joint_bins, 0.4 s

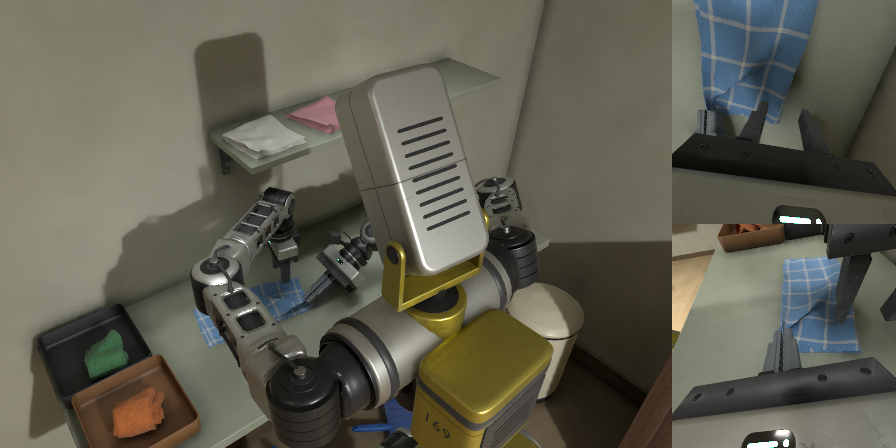R joints 68 54 -96 104 134 -29 98, 423 -69 26, 11 86 -50, 99 -6 10, 2. L joints 84 -4 -92 55 83 -82 -45, 524 -61 44, 8 -3 -100, 96 -25 8, 44. Torso joints 322. Base. Camera -303 468 917, 61 -52 -60, -65 -76 0

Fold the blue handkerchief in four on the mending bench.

122 134 132 137 118 130 106 0 128 128 128 128 128 128 128 101 128 128 128 128
